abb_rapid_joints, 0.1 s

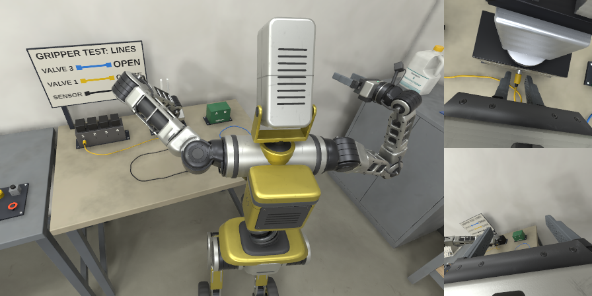R joints 24 58 57 140 -80 86 33, 299 -298 451, 88 47 -7, 45 -86 -23, 110. L joints -56 136 25 101 -105 36 78, 525 337 54, 44 12 -89, 27 -96 0, 30. Torso joints 385. Base. Camera -490 242 860, 72 -12 -68, -10 -99 7
T_ROB_R: MoveAbsJ [24.0,57.7,56.9,140.1,-79.7,85.5,33.1], vmax, fine, tool0;
T_ROB_R: g_MoveTo 110.0;
T_ROB_L: MoveAbsJ [-56.4,136.1,24.6,101.2,-104.6,36.3,78.0], vmax, fine, tool0;
T_ROB_L: g_MoveTo 29.5;
Set_torso [385.2];
Set_base [0.0,0.0,0.0];

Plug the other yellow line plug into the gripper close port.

T_ROB_L: MoveAbsJ [-56.0,136.0,24.6,101.5,-104.6,36.5,78.1], vmax, fine, tool0;
Set_base [0.2,0.0,0.0];
